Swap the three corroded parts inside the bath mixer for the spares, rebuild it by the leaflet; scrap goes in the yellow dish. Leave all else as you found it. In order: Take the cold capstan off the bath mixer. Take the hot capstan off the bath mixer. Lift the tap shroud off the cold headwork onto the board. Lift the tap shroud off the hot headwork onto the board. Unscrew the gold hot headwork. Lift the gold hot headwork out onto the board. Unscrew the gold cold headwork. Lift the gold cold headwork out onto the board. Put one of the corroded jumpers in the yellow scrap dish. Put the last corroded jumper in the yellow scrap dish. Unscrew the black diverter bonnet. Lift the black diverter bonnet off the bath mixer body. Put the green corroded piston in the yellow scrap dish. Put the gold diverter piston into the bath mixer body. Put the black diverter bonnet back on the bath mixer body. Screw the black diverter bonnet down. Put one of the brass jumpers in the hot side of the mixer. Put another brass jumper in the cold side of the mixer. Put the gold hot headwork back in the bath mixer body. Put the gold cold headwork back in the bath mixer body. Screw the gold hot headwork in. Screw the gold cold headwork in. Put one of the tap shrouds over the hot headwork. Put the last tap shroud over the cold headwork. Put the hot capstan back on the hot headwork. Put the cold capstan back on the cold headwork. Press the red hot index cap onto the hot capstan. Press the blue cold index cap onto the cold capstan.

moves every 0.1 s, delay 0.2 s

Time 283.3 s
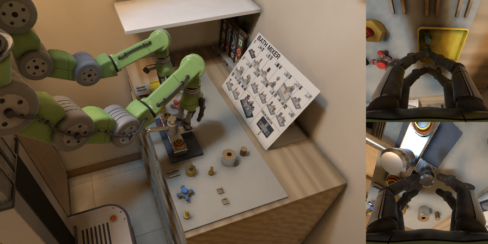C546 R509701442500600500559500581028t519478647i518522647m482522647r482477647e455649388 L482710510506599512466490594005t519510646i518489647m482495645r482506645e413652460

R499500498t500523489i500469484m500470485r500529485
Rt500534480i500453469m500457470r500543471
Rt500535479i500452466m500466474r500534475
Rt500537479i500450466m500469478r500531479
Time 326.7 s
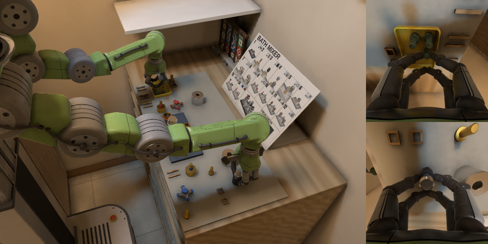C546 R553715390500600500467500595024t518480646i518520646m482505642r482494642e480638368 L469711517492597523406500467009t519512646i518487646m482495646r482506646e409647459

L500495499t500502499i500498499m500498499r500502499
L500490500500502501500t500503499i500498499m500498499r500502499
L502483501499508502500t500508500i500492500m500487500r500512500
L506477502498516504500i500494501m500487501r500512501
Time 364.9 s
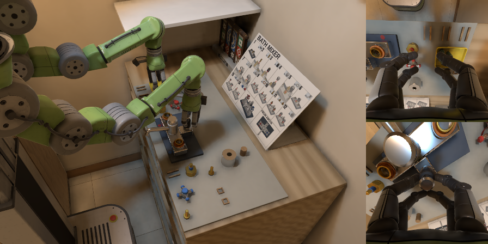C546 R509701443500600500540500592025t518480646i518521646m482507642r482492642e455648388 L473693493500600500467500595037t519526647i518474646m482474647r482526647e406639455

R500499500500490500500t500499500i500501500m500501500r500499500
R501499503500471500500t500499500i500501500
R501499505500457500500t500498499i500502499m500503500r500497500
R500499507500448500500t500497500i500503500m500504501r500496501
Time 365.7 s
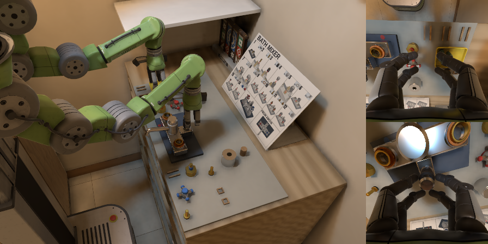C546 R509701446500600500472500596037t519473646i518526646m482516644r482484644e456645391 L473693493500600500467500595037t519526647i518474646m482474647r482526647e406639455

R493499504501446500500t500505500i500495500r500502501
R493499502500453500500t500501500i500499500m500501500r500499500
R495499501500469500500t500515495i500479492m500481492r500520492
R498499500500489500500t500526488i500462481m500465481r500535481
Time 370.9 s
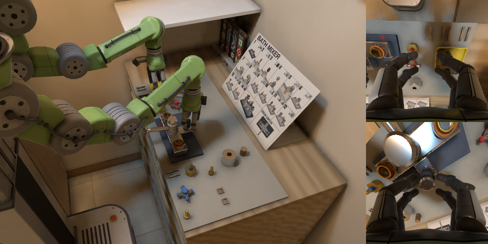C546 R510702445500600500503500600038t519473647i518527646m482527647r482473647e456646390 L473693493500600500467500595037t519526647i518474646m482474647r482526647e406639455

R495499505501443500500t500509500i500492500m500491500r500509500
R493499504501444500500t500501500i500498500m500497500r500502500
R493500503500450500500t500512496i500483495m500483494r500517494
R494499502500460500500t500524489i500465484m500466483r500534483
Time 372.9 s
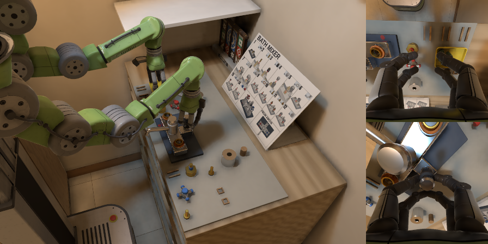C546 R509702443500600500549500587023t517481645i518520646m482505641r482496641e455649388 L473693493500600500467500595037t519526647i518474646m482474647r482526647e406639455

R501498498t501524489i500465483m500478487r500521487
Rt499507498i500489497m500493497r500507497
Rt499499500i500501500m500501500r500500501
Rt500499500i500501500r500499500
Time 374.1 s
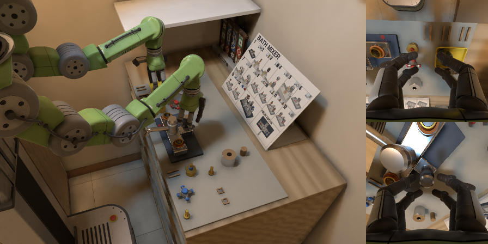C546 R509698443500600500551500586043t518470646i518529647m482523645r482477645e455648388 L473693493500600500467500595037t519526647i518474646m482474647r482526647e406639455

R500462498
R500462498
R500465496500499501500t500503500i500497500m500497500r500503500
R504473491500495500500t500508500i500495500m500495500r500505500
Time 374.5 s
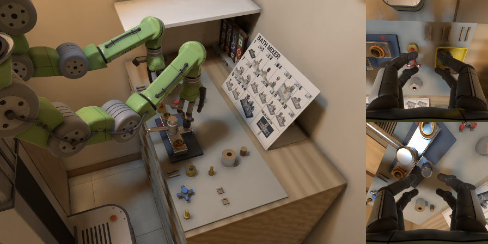C546 R509684442501600500551499586042t519471646i518529647m482528646r482472647e457642390 L473693493500600500467500595037t519526647i518474646m482474647r482526647e406639455

R508485483499491500500t500504500i500495500r500505500
R512502473499486501500t500504500i500495500m500495500r500505500
R516514466500482500500t500504500i500495500m500496500r500504500
R518523462500479500500t500510497i500486495m500486495r500514495
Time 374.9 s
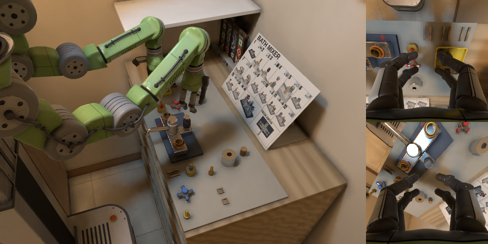C546 R512675438500600500542500591032t519476646i518524647m482524646r482476647e458639387 L473693493500600500467500595037t519526647i518474646m482474647r482526647e406639455

R519527460500478500500t500501500i500498500m500498500r500502500
R519529459500478500500t500506498i500490497m500490497r500510497
R518529460500478500500t500497501i500505502m500505502r500495502
R518529460500477499500t500498502m500504502
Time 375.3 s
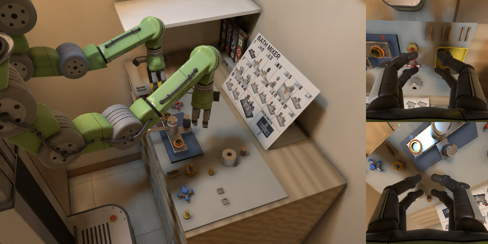C546 R520685422500600500512500599018t519482645i518516645m482516645r482484645e459645378 L473693493500600500467500595037t519526647i518474646m482474647r482526647e406639455

R517529462500478499500t500496502i500506502
R515528466500481499500r500497501
R512526472500485499500
R508522482500490499500
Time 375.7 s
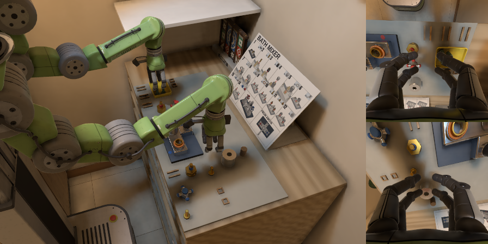C546 R528698406499600500480500598023t519480647i518519646m482519647r482481646e460649370 L473693493500600500467500595037t519526647i518474646m482474647r482526647e406639455

R505516490499495499500
R502509496499498500500
R500504499500499500500
hold
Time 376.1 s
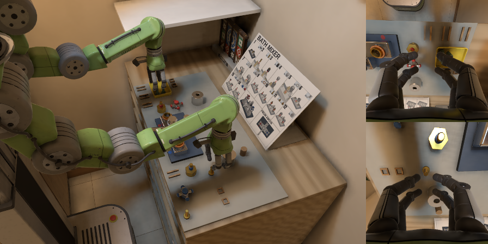C546 R531707399500600500467500594024t519480647i518520646m482519647r482480647e461651368 L473693493500600500467500595037t519526647i518474646m482474647r482526647e406639455

hold
hold
hold
hold
hold
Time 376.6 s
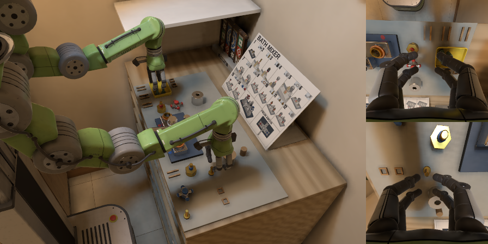C546 R532707399500600500466500594024t519480647i518520646m482519647r482480647e461651368 L473693493500600500467500595037t519526647i518474646m482474647r482526647e406639455

hold
R499499500
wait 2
R499500500
R499504500500501500500
R498509499t500503500i500498500m500497500r500503500
R498510499t500506500i500495500m500495500r500505500
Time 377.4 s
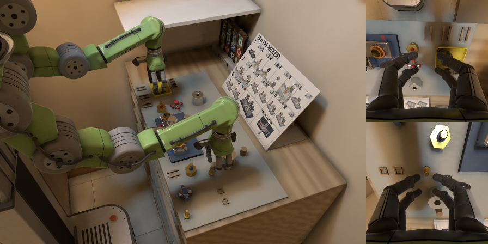C546 R531709399500600500467500594023t519480647i518520646m482519647r482480647e461651368 L473693493500600500467500595037t519526647i518474646m482474647r482526647e406639455

R499509499m500495500
Rt500505500i500495500m500494500r500505500e499493500
Rt500505500i500495500m500494500r500505500
Rt500505500i500495500m500494500r500505500
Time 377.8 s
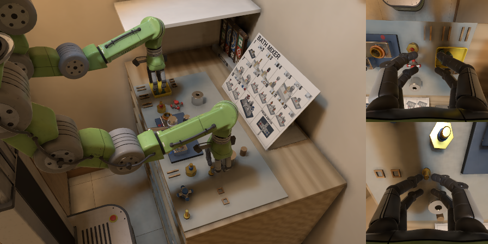C546 R532712399500600500467500594012t519487647i518514646m482513647r482486647e461651368 L473693493500600500467500595037t519526647i518474646m482474647r482526647e406639455

Rt500506500i500495500m500494500r500505500
Rt500500499i500500499m500494500r500505500
Ri500500499r500505500
Rt500502499i500498499m500499499r500503500
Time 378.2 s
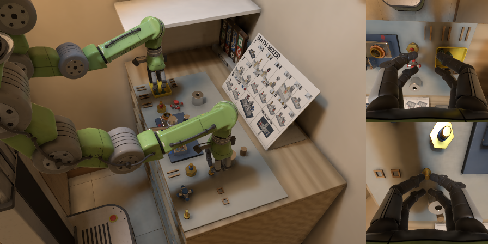C546 R531712399500600500467500594008t519489648i518513647m482507647r482491647e461651368 L473693493500600500467500595037t519526647i518474646m482474647r482526647e406639455

Rt500509497i500490497m500492496r500507496
Rt500514495i500483493m500485492r500514492
Rt500516493i500478490m500480489r500518490
hold
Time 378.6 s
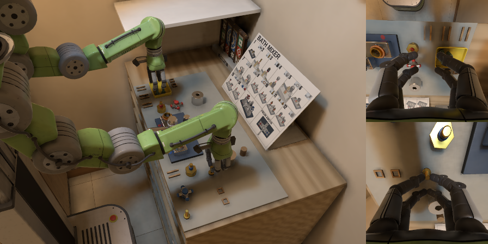C546 R531712399500600500467500594006t519491647i518513647m482505646r482494646e461651368 L473693493500600500467500595037t519526647i518474646m482474647r482526647e406639455

Ri500478490
hold
R498495499t500510496i500484494m500488494r500511495e500496500
R498489500t500506498i500489496m500492497r500506497e500494500 Le501499501
R498480502
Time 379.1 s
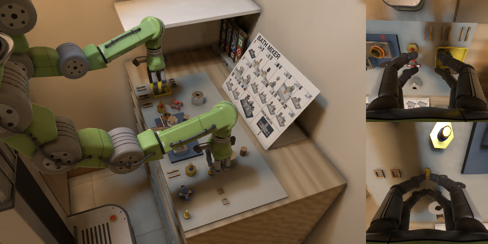C546 R531712399500600500467500594005t519491646i518512647m482505646r482494646e460651368 L473693493500600500467500595037t519526647i518474646m482474647r482526647e406639455

R496473504t500507497r500507497
R492467510500499500500t500508496i500488495r500508496
R487465516500498500500t500510495i500486494m500489494r500511495
R482467524500497500500t500511495i500484493m500487493r500513494
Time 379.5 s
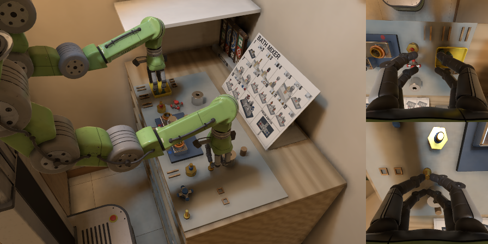C546 R530703401500600500467500594006t519490647i518512647m482505646r482493646e460648369 L473693493500600500467500595037t519526647i518474646m482474647r482526647e406639455

R477471532500496501500t500512495i500482492m500485492r500514493
R473477538500495501500t500513494i500480491m500484492r500516492
R470481542500495500500t500514493i500478490m500482490r500518491
R468485543500495500500
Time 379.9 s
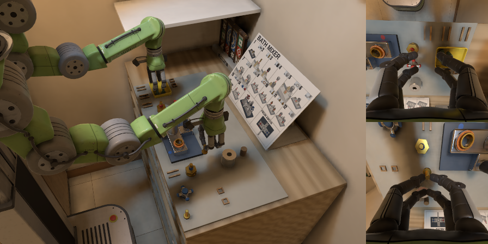C546 R522690412500600500462500593005t519491647i518512647m482504646r482493646e457645374 L473693493500600500467500595037t519526647i518474646m482474647r482526647e406639455

R468486544500494501500t500510495i500484493m500488494r500512494
R468487545500494501500t500509496i500486494m500490495r500510495
R468487544500494500500t500508497i500488495m500492496r500508496
R468489544500495500500t500507497i500490496m500493497r500507497
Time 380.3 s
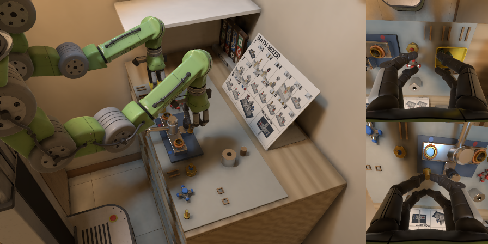C546 R509683431500600500455500589005t519491647i518512647m482504646r482493646e453642383 L473693493500600500467500595037t519526647i518474646m482474647r482526647e406639455

R469493542501495501500
R472500538501495501500t500508497i500488496m500491496r500509497
R476509532501496500500t500510496i500486495m500489495r500511496
R481517523501497500500t500511495i500484493m500487494r500513494
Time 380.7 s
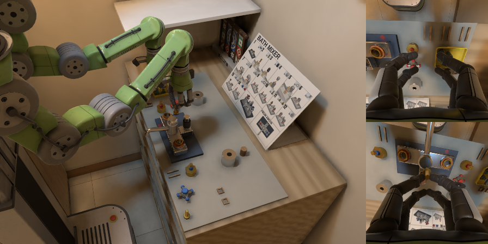C546 R495680452500600499447501585006t519490647i518512647m482505646r482493646e449639393 L473693493500600500467500595037t519526647i518474646m482474647r482526647e406639455

R487523515501498500500t500512495i500482492m500486493r500514493
R493523507501499500500t500514494i500480491m500484492r500516492
R497518502501499500500t500515493i500479490m500482490r500518491
R500512499
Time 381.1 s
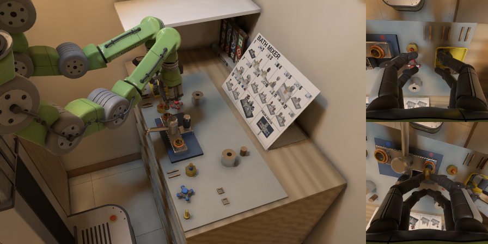C546 R489688460500600499445501583005t519491647i518512647m482504646r482493646e447641397 L473693493500600500467500595037t519526647i518474646m482474647r482526647e406639455

R500506499t500512494i500481491m500485492r500515493
R500503499t500508497i500487495m500491496r500509496
R500502499t500507497i500489495m500493496r500507497
hold
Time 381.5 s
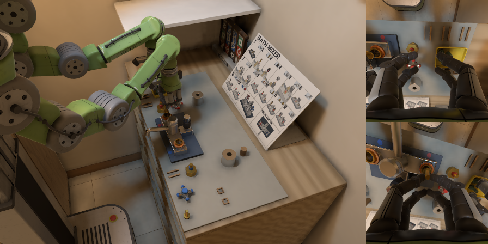C546 R489693461500600500444500583005t519491647i518512647m482504646r482493646e447642397 L473693493500600500467500595037t519526647i518474646m482474647r482526647e406639455

hold
Ri500489496m500492497
hold
hold
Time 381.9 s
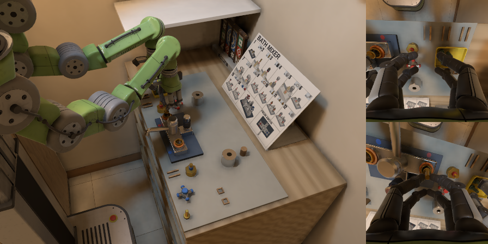C546 R489694461500600500444500583006t519490647i518512647m482505646r482493646e447643397 L473693493500600500467500595037t519526647i518474646m482474647r482526647e406639455

hold
hold
R499499498
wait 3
R501503498
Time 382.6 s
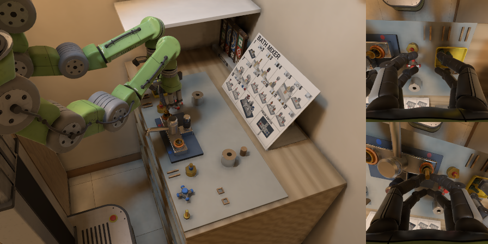C546 R489694461500600500444500583006t519490647i518513647m482505646r482493646e447643397 L473693493500600500467500595037t519526647i518474646m482474647r482526647e406639455

R502507498
R501514498
R500519498
R499516498
R499509498t500508496i500486494m500490495r500509496
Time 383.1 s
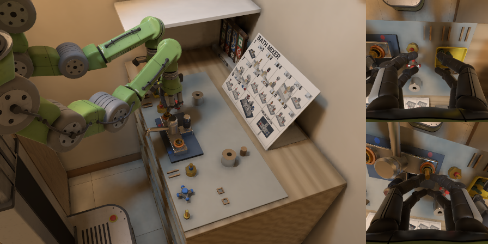C546 R490698460500600500444500583006t519490647i518513647m482505646r482493646e447644396 L473693493500600500467500595037t519526647i518474646m482474647r482526647e406639455

R499504498t500507497i500488495m500492496r500507497
hold
Ri500489496
hold
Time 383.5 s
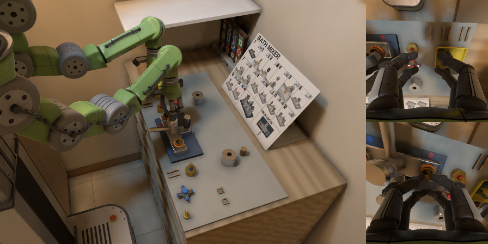C546 R490702460500600500444500583006t519490647i518512647m482505646r482493646e447645396 L473693493500600500467500595037t519526647i518474646m482474647r482526647e406639455

Rt500505498i500492497m500494498r500505498
Rt500502499i500497499m500498499r500502499
R499499499t500499500i500501500m500501500r500499500
Rt500499500i500501500m500501500r500499500
Rt500498500i500502500m500502500r500498500
Rt500498500i500502500m500502500r500498500
Rt500495500i500505500m500507500r500494500
R500495498t500492499i500508499m500512500r500490500
R500489498i500505499 L500500498
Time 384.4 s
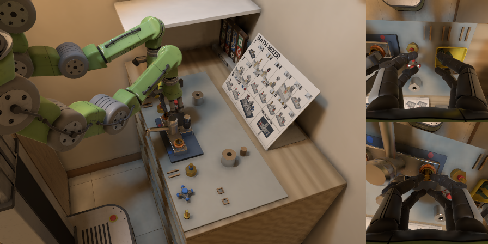C546 R490702460500600500444500583014t519486647i518516647m482509646r482490646e447645396 L473693493500600500467500595037t519526647i518474646m482474647r482526647e406639455

R500481497i500502500 L500501495
R500474495t500499500 L501503490
R501468489500501500500 L503508483
R502467482m500501500r500499500 L505512478
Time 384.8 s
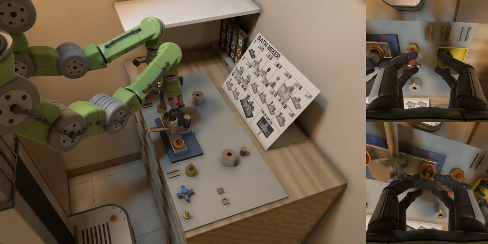C546 R490697460500600500444500583025t519480646i518521646m482519646r482481646e447644396 L473694492500600500467500595037t519526647i518474646m482474647r482526647e406639454

R504472473500502500500 L506515477
R506479464500503500500 L506517478
R507490456499503501500 L505515485
R508499451499503501500 L503511492
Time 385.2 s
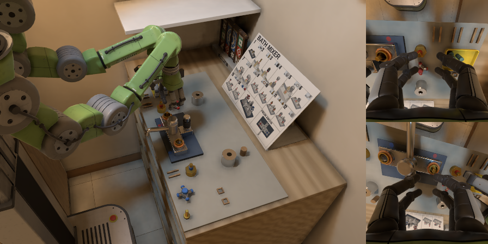C546 R491684451501600501446500584024t519480646i518520647m482520646r482480646e446643390 L476699483500600500467500595037t519526647i518474646m482474647r482526647e406642451

R509507448499504500500 L502506496
R509511447499504500500
R509513447499504501500 L499500499
R509515446499504501500
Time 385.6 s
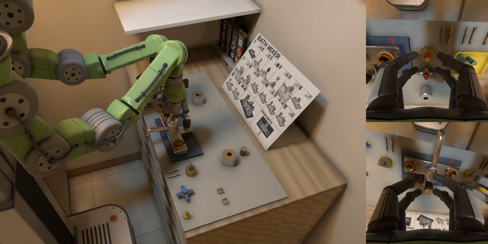C546 R496685428501600501451499587024t519480646i518520647m482520646r482480646e443648376 L478704480500600500467500595037t519526647i518474646m482474647r482526647e406643451

R509515445499504500500
R509515446499504500500
R509515446499504500500
R508515446499504500500 L500499500
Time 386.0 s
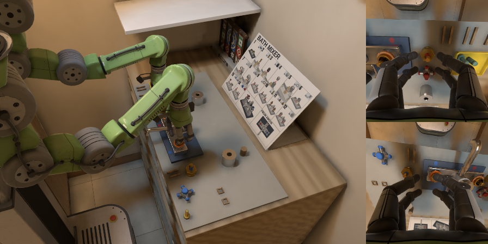C546 R499690409500600501455499589024t519480646i518520647m482520646r482480646e439653364 L477704480500600500467500595037t519526647i518474646m482474647r482526647e406643451

R508514447499504500500
R509514448499504500500
R509515447499504500500
R508514447499504499500
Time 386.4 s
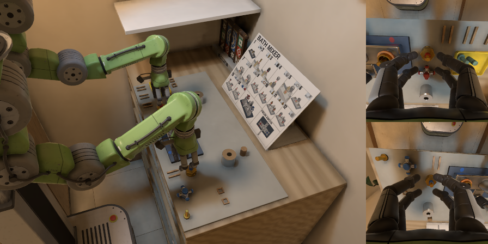C546 R504697384500600501461499592024t519480646i518520647m482520646r482480646e435656356 L478704480500600500467500595037t519526647i518474646m482474647r482526647e406643451

R507514451499503499500
R507514458499503500500
R506513469
R505511479
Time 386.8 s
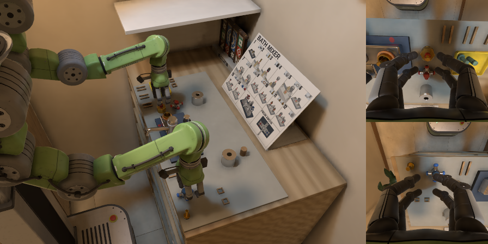C546 R507703363500600501466499594024t519480646i518520647m482520646r482480646e433659351 L478704480500600500467500595037t519526647i518474646m482474647r482526647e406643451

R502507490499501499500
R501503497
R499501500
R499500500
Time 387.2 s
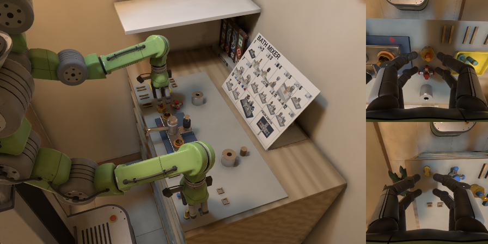C546 R509707357500600501467499595024t519480646i518520647m482520646r482480646e434660350 L478704480500600500467500595037t519526647i518474646m482474647r482526647e406643451

hold
hold
hold
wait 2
R499499501 L498500501
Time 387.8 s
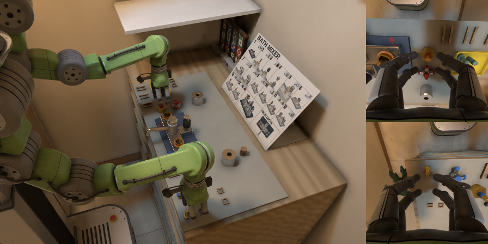C546 R509707357500600500467500595024t519480646i518520647m482520646r482480646e434660350 L478704480500600500467500595037t519526647i518474646m482474647r482526647e406643451

hold
hold
hold
R498504500
R497509500t500502500i500497500m500498500r500502500
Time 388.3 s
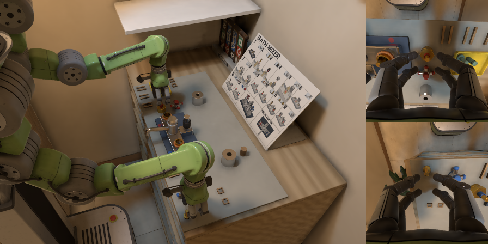C546 R509707358500600500467500595024t519480646i518520647m482520646r482480646e434660350 L477704481500600500467500595037t519526647i518474646m482474647r482526647e406643451

R497511500t500505500i500495500m500495500r500504500
R498509500i500495500
R499505500t500504500i500495500m500495500r500504500 L499499500
Rt500504500i500495500m500495500r500504500
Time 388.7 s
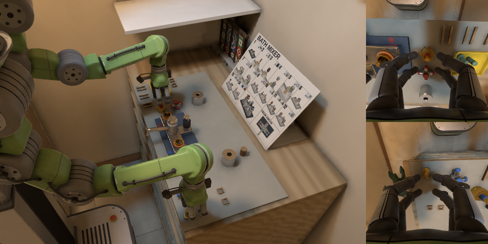C546 R509711358500600500467500595016t519484646i518516647m482516646r482483646e433661350 L477704481500600500467500595037t519526647i518474646m482474647r482526647e406643451

Rt500504500i500495500m500495500r500504500
Rt500504500i500495500m500495500r500504500
Rt500499500i500499500m500495500r500504500 L499499499
Rt500499500m500495500r500504500
